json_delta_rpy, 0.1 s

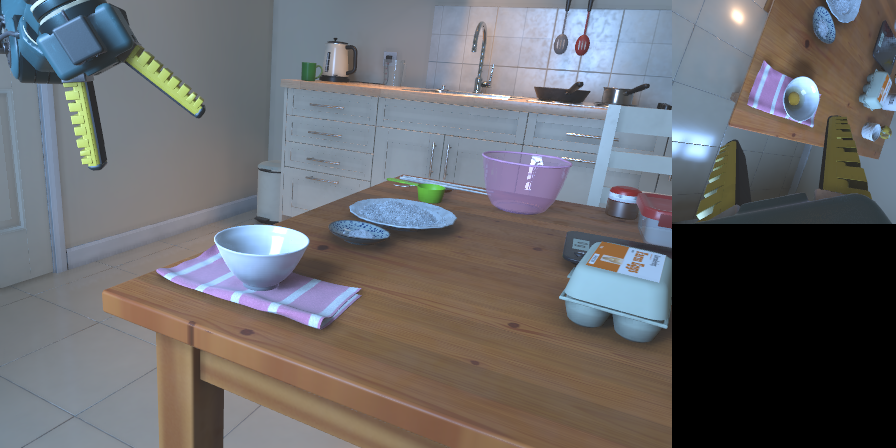R 350 -116 171, 39 32 -86, 66 56 50, 92. Base. Camera 789 -528 263, -43 85 -29, 88 47 7

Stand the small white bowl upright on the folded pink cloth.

{"done": true}
